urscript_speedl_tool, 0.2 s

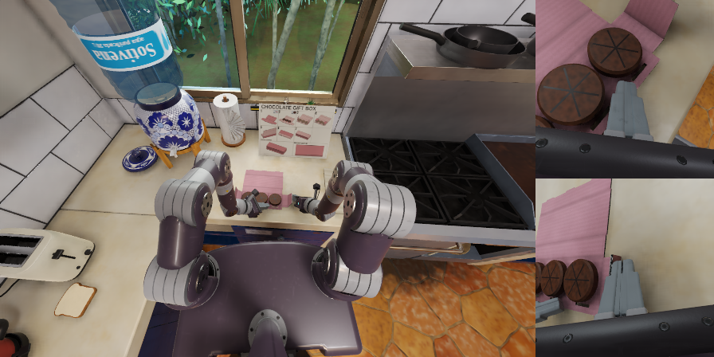R 138 820 425, -41 66 63, 90 41 15, 0. L -9 836 384, 68 66 32, 43 0 -90, 0. Base. Camera 857, 0 83 55, 100 0 0

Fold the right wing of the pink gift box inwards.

speedl(in_tool([-0.031, 0.002, 0.041, 0.08, -0.04, 0.41]), a=5) # right
rq_move(241) # right
speedl(in_tool([0.000, 0.000, 0.000, 0.00, 0.00, 0.00]), a=5) # left
rq_move(255) # left
set_base([0.000, 0.000, 0.00])
